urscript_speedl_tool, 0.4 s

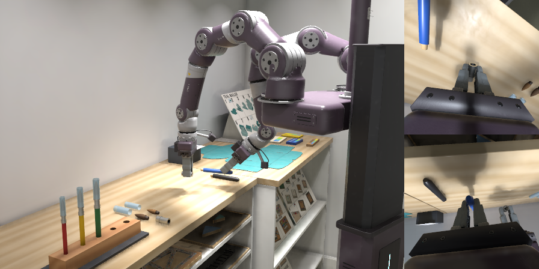R 89 462 1612, -66 71 23, -33 0 -94, 14. L -51 457 1548, 1 100 1, -20 1 -98, 18. Base. Camera 1396, 0 20 98, 100 0 0

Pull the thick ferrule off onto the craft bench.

speedl(in_tool([0.044, -0.094, 0.063, 0.27, 0.00, 0.26]), a=5) # right
rq_move(254) # right
speedl(in_tool([0.008, 0.212, -0.004, -0.01, -0.01, 0.28]), a=5) # left
rq_move(218) # left
set_base([0.000, 0.000, 0.000])
